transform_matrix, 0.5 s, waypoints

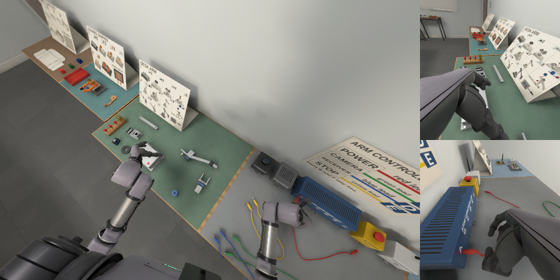R 322 -411 880, 53 -20 -82, -60 -77 -21, 11, tips 15 28 108, 23 65 109, 5 44 72, -11 40 65, -27 38 58. L 366 370 993, 54 -29 -79, -29 -95 15, 96, tips 15 12 123, 26 -105 124, 5 -106 125, -16 -106 122, -40 -102 103. Base. Head 17 66. Camera 217 18 1655, 39 12 -91, 29 -96 0
right matrix: 0.592 -0.603 0.534 0.322 -0.607 -0.770 -0.197 -0.411 0.530 -0.207 -0.822 0.880; gripper: 0.011; thumb: 0.015 0.028 0.108; index: 0.023 0.065 0.109; middle: 0.005 0.044 0.072; ring: -0.011 0.040 0.065; little: -0.027 0.038 0.058
left matrix: 0.793 -0.285 0.538 0.366 -0.147 -0.947 -0.286 0.370 0.591 0.148 -0.793 0.993; gripper: 0.096; thumb: 0.015 0.012 0.123; index: 0.026 -0.105 0.124; middle: 0.005 -0.106 0.125; ring: -0.016 -0.106 0.122; little: -0.040 -0.102 0.103
base: 0.000 0.000 0.000
head: 0.298 1.146

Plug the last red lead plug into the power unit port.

right matrix: 0.576 -0.606 0.548 0.320 -0.610 -0.765 -0.205 -0.412 0.544 -0.217 -0.811 0.882; gripper: 0.012; middle: 0.005 0.043 0.073; ring: -0.012 0.040 0.066; little: -0.027 0.038 0.059
left matrix: 0.793 -0.285 0.539 0.367 -0.146 -0.947 -0.286 0.370 0.592 0.147 -0.792 0.993
